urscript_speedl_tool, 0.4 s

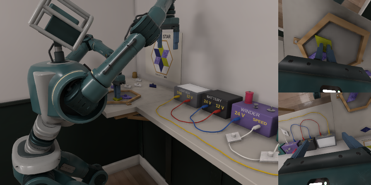R 127 75 969, 0 100 0, -49 0 87, 110. L -131 344 1079, 0 100 0, -59 0 81, 12. Base. Camera 373, -1 29 96, 100 3 0

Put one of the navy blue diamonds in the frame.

speedl(in_tool([0.000, 0.000, 0.000, 0.00, 0.00, 0.00]), a=5) # right
rq_move(0) # right
speedl(in_tool([0.000, 0.000, -0.007, 0.00, 0.00, 0.00]), a=5) # left
rq_move(194) # left
set_base([0.000, 0.000, 0.000])
